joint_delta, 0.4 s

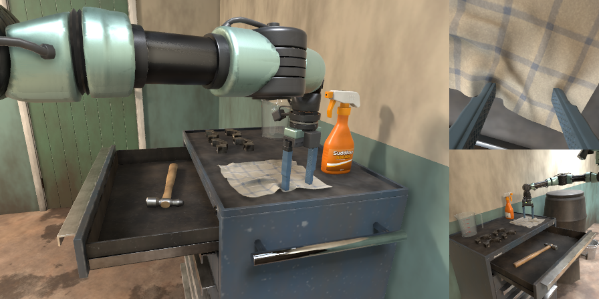R joints -6 88 -98 51 -86 83 -48, 542 298 121, 0 1 -100, 97 25 0, 65. Torso joints 642. Camera 205 -278 405, 24 92 -30, 97 -25 2

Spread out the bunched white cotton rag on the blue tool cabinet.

R515500497532497496517515
